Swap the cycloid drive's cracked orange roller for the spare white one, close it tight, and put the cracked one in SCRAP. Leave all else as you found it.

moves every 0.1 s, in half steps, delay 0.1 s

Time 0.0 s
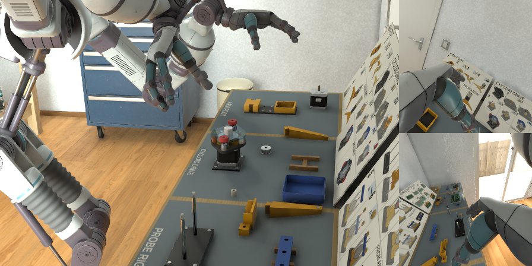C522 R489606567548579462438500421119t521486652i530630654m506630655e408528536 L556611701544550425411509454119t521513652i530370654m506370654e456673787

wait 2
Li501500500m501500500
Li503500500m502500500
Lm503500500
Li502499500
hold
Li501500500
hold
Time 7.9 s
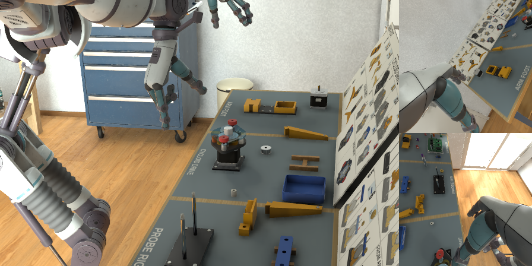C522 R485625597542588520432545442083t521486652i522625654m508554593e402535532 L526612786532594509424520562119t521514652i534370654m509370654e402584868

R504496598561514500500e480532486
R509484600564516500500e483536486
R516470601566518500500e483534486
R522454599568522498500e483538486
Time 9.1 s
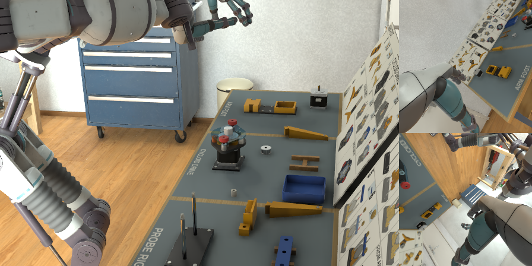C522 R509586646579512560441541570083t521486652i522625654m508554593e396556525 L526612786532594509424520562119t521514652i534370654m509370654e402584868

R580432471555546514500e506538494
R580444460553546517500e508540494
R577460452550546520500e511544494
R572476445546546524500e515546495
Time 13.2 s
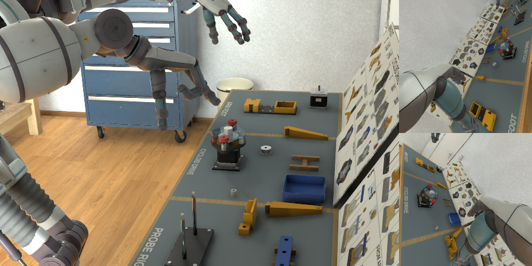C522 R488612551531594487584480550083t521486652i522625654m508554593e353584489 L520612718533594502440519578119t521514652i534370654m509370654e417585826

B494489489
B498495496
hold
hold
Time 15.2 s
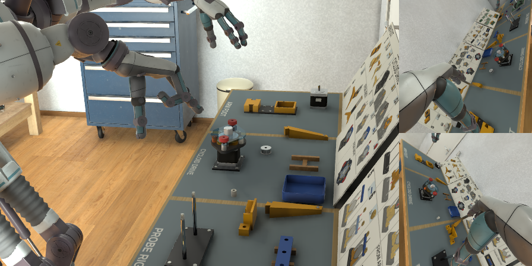C522 R480612542530594485586480547083t521486652i522625654m508554593e343584484 L518612708533594500443520580119t521514652i534370654m509370654e419584819

hold
hold
hold
hold
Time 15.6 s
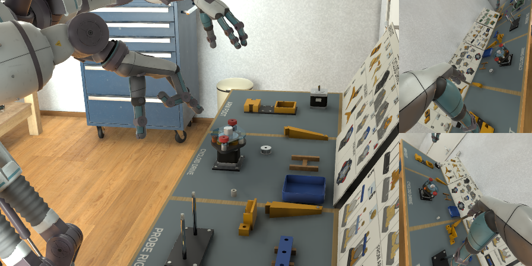C522 R480612542530594485586480547083t521486652i522625654m508554593e343584484 L518612708533594500443520580119t521514652i534370654m509370654e419584819

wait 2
Rt500502501i500497501 L499500498500502500500t500498501i500505501m500502500
Rt500505501i500494500 L500502494503506501500t500495501i500509501m500506500
Rt500509501i500491500 L500504478505518502500t500491501i500511500m500509500
Rt500511501i500491499 L499508460510534503500t500489501i500510500m500510500
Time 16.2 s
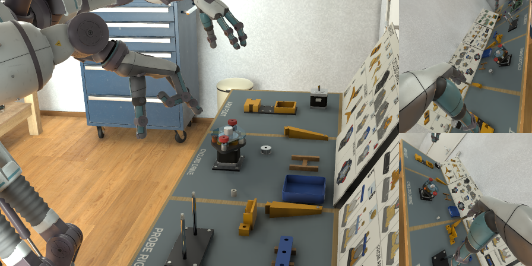C522 R480612542530594485586480547080t522488652i522621655m508554593e343584484 L517613707533595500445519581117t521512652i534376655m509373654e420585819

Rt500511501i500491500 L499516436517554506500t500489501i500509500m500510500
Ri500490500 L498520417523570508500i500510500m500511500
Rt500504498i500490500 L497522405525580510500i500510500m500511500
Rt500506499i500489500 L497520398525586510500t500498498i500510500m500511500e641554388
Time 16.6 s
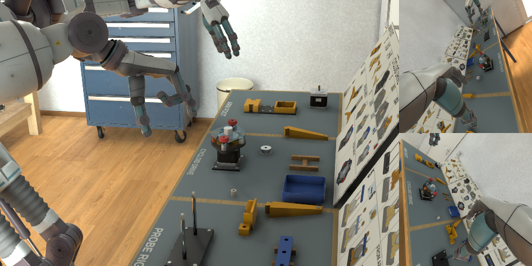C522 R480612542530594485586481547060t522501654i522609655m508554593e343584484 L517616694529596499479507597089t522498655i534390655m509386654e437596809

Rt500509500i500490500 L496520396523588510500t500495499i500510500m500510500
Rt500510500i500489500 L495520397521588509500t500492499i500511500m500510500
Rt499511500i500489500 L495522397521588509500t500490500i500511500m500511500
Rt500511500i501489500 L495522397521588509500t500490500i500505500m500511500
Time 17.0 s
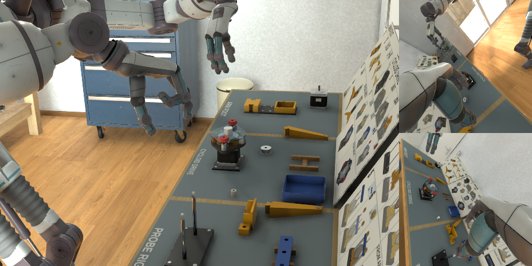C522 R480612542529594485586481547044t522511653i522595655m508554593e344585484 L516620672522597498543492590071t522493653i534403655m509400655e466606783

Rt500511500i501490500 L496522394519588510500t500489500i500504500m500505500e593496340
Rt500510500i500495500 L496522394518588508500t500489500m500503500e580458351
Rt500510500i500495500 L495520397516588507500t500501500i500501500e570422359
Rt500511500 L493520398514588508500t500491499i499506499m500507498e558400362
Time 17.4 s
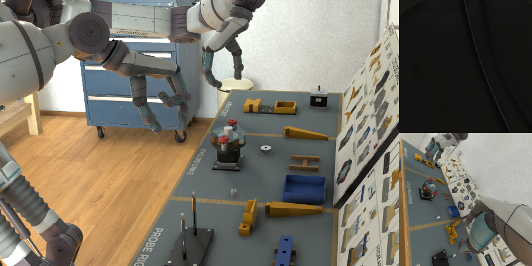C522 R480612542529594485586481547024t521524653i523583655m509554593e344584484 L514625650514599498590488542049t522479653i534410655m509409655e486605750

Rt500503499i500496499 L493522400512588508500t500499500i500501500m500501500e545392356
Rt501516496i503482495m500500497 L495520399509588507500t500495500i500499500e530392351
Rt500501500i500500501m500501500 L495522399507588506500t500490499i500503500m500502500e514398349
Rt500501501i499505502m500500501 L494522402506586504500t502477495i499511498m500510497e499402348
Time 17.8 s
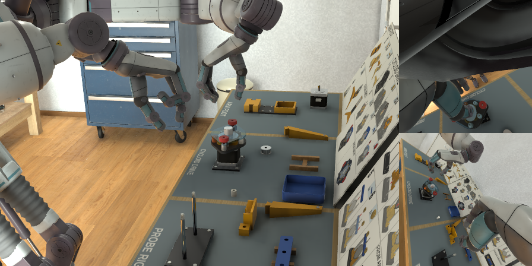C522 R480612542529594485586481547009t522535652i524575653m509554592e344585484 L513630628506600499597494475043t522476653i533412654m509412654e496583719

Rt500503500i500500499m500500501 L494522412504578505500t500501500i500499500m500499500e487414361
Rt500500501i500503500m500500501 L495522427504566505500i501494501e481442385
L498524451501544502500m500493502e486476426
L501526474500524500500
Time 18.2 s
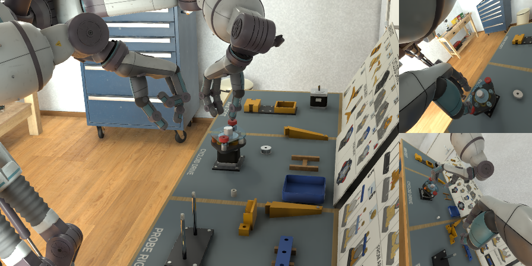C522 R480612542529594485586481547005t522539652i524574653m509554593e344585484 L512635609500600500567500426035t522469652i533414654m509413654e494566689

Rt500499500 L501522491499512498500i500499500
L499518498
hold
L499504498
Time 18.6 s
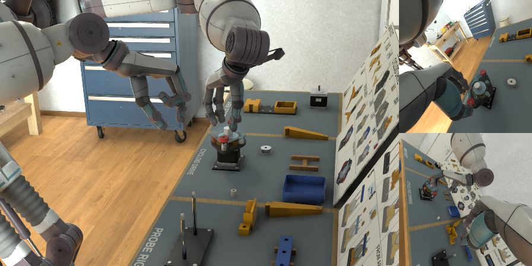C522 R480612542530594485586481547011t521536653i524579655m509555593e344585484 L512639606500600501558501418042t521474653i534411655m509411655e494567683

hold
hold
hold
hold
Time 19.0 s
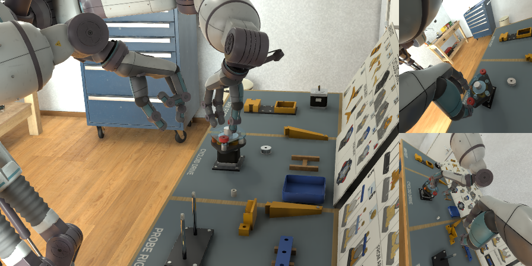C522 R480612542530594485586480547011t521536653i524579655m509555593e343584484 L512640605500600500558500418042t521474653i534411655m509411655e494567683

L498504501
L498512501
L496522500
L496528500
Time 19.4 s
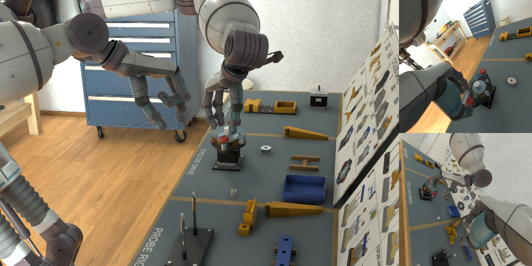C522 R480612542530594485586480547011t521536653i524579655m509555593e343584484 L511642605500600500558500418042t521474653i534411655m509411655e494568684

L496532500
L498528501e500510500
L498524501e500508500
L500514500e500506500
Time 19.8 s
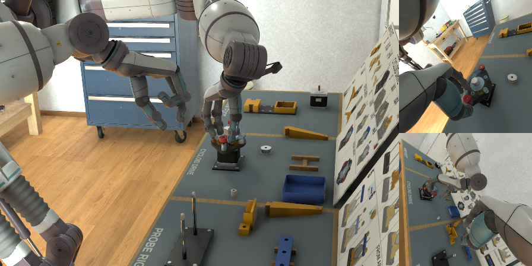C522 R480612542530594485586480547011t521536653i524579655m509555593e343584484 L511648605500600500558500418042t521474653i534411655m509411655e494572683

L500512500e500506500
hold
L500508500
hold
hold
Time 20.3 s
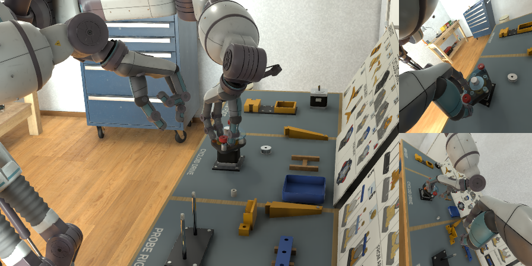C522 R480612542530594485586480547011t521536653i524579655m509555593e343584484 L510649605500600501558501418042t521474653i534411654m509411655e494572683

L502502499t500499500i500501500m500502500
L504498500498498501500t500495500i500504500m500505500
Lt500492500i500508500m500509500
L503498501497496499500t500490500i500510500m500510500
Lt500490500i500511500m500511500
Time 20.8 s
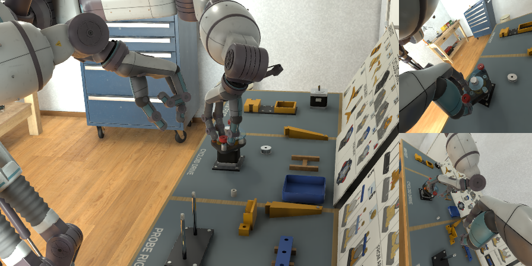C522 R480612542530594485586480547011t521536653i524579655m509555593e343584484 L511649606500600501559501419030t522468653i534417654m509418655e494572683

L500500500500498500500t500491500i500505500m500505500
L500500500500498500500t500503500i500504500m500501500
L500500500500498500500t500496498i499501499m500504498
L500500500500498500500t501484495i499507498m499509496
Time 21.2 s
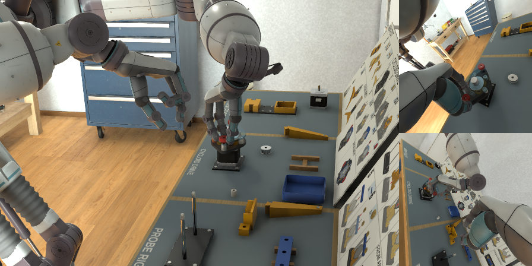C522 R480612542530594485586480547011t521536653i524579655m509555593e343584484 L511649606500600500560500420020t522464653i534425655m509423655e494572684

L500500500500498500500t503473491i498511496m499514494
L500500500500498500500t503472491i498511496m499514494
L498500501500490500500t502475492
L498500501500452500500t501482495i499507498m500510496e503508520
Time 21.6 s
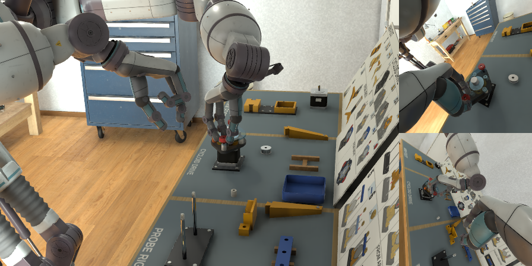C522 R480612542530594485586480547011t521536653i524579655m509555593e343584484 L511649605500600500562500422015t522461653i533427654m509425654e494573684

L500500500498412501500
L501500502498394501500t501478493i499509497m499511495e511518567
L501500502499390503500t502476492i498511496m499513494e510510582
L500500500498390501500t502473491i498512496m499515494
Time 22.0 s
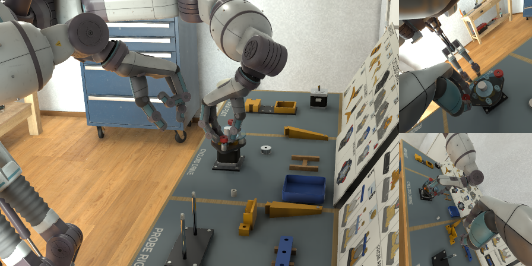C522 R480612542530594485586480547011t521536653i524579655m509555593e343584484 L511649606501600501597499474015t522461653i534427654m509424655e496575692

L500500500498390501500e503500613
L501498502496390501500
L501498502496390501500e492480617
L500500500496394500500
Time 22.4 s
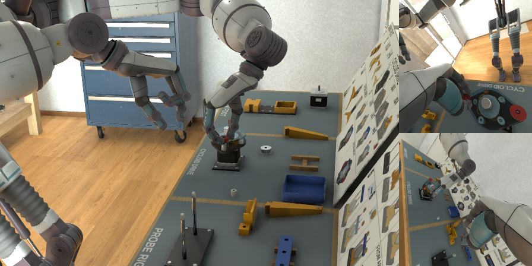C522 R480612542530594485586480547011t521536653i524579655m509555593e343584484 L511649606500600502584499554015t522461653i534427654m509425655e496575713

L500500500496400500500e481450595
L501498502496412500500
L500498500496426500500e481430544
L500500500497434499500e479410517
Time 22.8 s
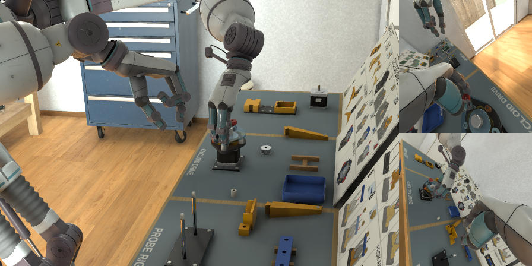C522 R480612542530594485586480547011t521536653i524579655m509555593e343585484 L511649606500600501529499596014t523461653i535427654m509425655e493564731

L500500500497446499500
L500500500497464499500e482424488
L501500502499476498500
L501500502500480500500t500476492i497511496m499514494
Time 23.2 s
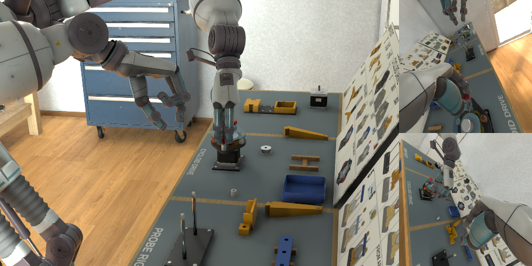C522 R480613542530594485586480547011t521536653i524579655m509555593e343584484 L511649605500600500494500600014t523461653i535427654m509425655e489547731

L500500500500482500500t500476491m499514493
L501500502502482499500t499481494i498509497m499511495
L500500500502482499500t499483494i498508497
L500500500500482500500t500480493i498510496m499512494
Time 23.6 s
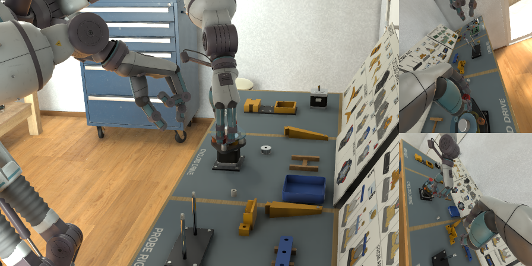C522 R480612542530594485586480547011t521536653i524579655m509555593e343584484 L511649605500600500480500598015t522461653i534426654m509424655e486536726

L501502502500482500500i498509497
L501500504502482499500t500482494i498508497m500511495e464420428
L501500504502480499500t500480493i498509497m500512495e466434434
L501502502502480499500t501476492i498512496m500515494e477460457
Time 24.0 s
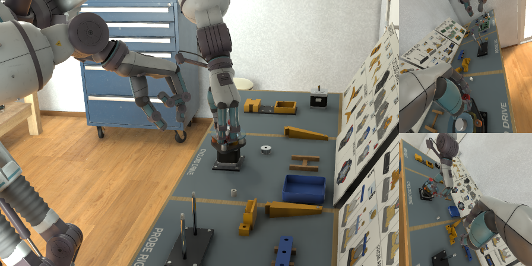C522 R480612542530594485586480547011t521536653i524579655m509555593e343584484 L511649605499600500467500594015t522461653i534426654m509424655e480521714

L499502503502472499500t501475491i498513495m499515493e507512519
L499502503502462499500
L501500504500454500500m499516493
L501500504500452500500
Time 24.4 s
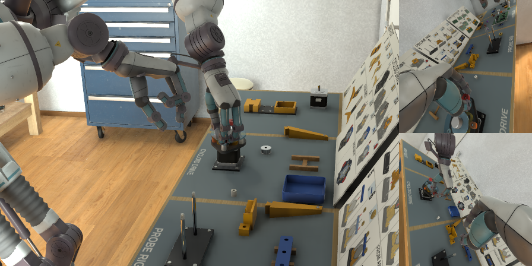C522 R480612542530594485586480547011t521536653i524579655m509555593e343584484 L511649605499600500445500584014t521460652i534427654m508424654e481522715

L501500502501444497500e516532502
L501500502502424499500e511518468
L501500504502404499500e507506435
L501500504502398499500e502500411
